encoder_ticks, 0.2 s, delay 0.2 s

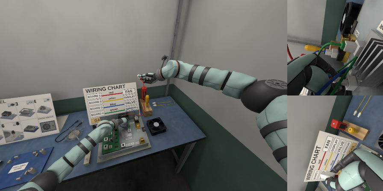R joints 100 42 -83 69 -65 40 -67, 645 38 409, 19 98 0, 42 -9 -90, 1, tips 13 28 104, 14 46 106, 6 38 53. L joints 31 31 -29 83 47 -35 -25, 605 167 57, 58 8 -81, -51 81 -29, 0, tips 7 -31 103, 14 -47 105, 6 -38 52. Torso joints 295. Base. Camera 124 3 642, 82 3 -57, 3 -100 0
3190,2527,1102,2833,1304,2499,1290,1,13,28,104,14,46,106,6,38,53,2400,2397,1719,2994,2582,1646,1764,0,7,-31,103,14,-47,105,6,-38,52,295,0,0,2048

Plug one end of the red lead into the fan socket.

3190,2527,1102,2834,1304,2498,1291,0,18,53,93,19,20,91,6,38,53,2402,2395,1716,2986,2583,1651,1760,0,16,-55,92,19,-22,92,6,-38,52,295,0,0,2048
